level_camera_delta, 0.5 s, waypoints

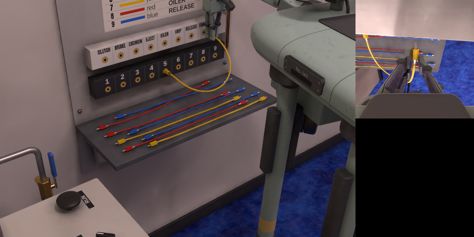R 126 591 1543, -5 100 6, 77 0 63, 14. Base. Camera 1637, 0 53 85, 100 1 0

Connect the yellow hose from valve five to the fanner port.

R492500510500501500486
